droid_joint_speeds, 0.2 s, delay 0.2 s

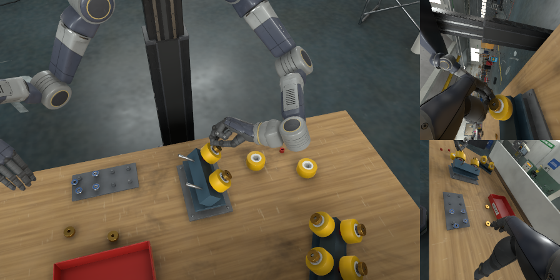R joints 69 44 -19 77 56 -114 -74, 387 -492 154, 0 1 -100, 71 70 0, 96, tips 15 -12 123, 21 106 124, 4 106 125, -13 107 122, -28 104 102. L joints 32 50 -65 63 111 -105 -143, 423 52 130, -1 -72 -69, 93 26 -28, 0, tips 6 -53 115, 23 -61 125, 6 -57 123, -10 -43 56, -22 -41 51. Torso joints 664. Base. Camera 1010 -122 870, -63 16 -76, 25 97 0

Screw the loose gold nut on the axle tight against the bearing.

[0.00, 0.00, 0.00, -0.01, 0.00, 0.00, 0.00, 0.00, 0.000, 0.000, 0.000, 0.000, 0.000, 0.000, 0.000, 0.000, 0.000, 0.000, 0.000, 0.000, 0.000, 0.000, 0.000, -0.03, 0.04, -0.03, 0.08, -0.13, -0.03, -0.26, 1.00, 0.002, -0.008, -0.005, -0.002, 0.005, -0.001, -0.001, 0.006, -0.003, 0.000, 0.000, 0.000, 0.000, 0.000, 0.000, 0.000, 0.000, 0.000, 0.00]
